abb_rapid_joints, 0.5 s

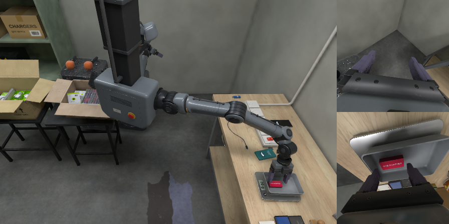R joints 2 105 -73 46 -53 38 -149, -10 -911 952, -33 -13 -93, 37 -93 0, 75. L joints 46 -20 14 89 21 -88 128, 722 164 1099, 69 -32 -64, -42 -91 0, 94. Torso joints 398. Base. Camera -762 -538 2021, 66 26 -71, 39 -92 3
T_ROB_R: MoveAbsJ [2.2,104.9,-72.6,46.1,-52.5,37.8,-149.2], vmax, fine, tool0;
T_ROB_R: g_MoveTo 74.9;
T_ROB_L: MoveAbsJ [46.0,-19.9,13.7,89.4,21.3,-88.1,127.8], vmax, fine, tool0;
T_ROB_L: g_MoveTo 94.0;
Set_torso [397.5];
Set_base [0.0,0.0,0.0];

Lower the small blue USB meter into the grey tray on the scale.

T_ROB_R: MoveAbsJ [27.6,122.9,-77.5,78.1,-50.1,22.1,-125.0], vmax, fine, tool0;
T_ROB_R: g_MoveTo 69.0;
T_ROB_L: MoveAbsJ [46.1,-19.8,13.6,89.5,21.4,-88.2,127.9], vmax, fine, tool0;
Set_torso [396.4];
Set_base [-0.1,0.2,0.0];
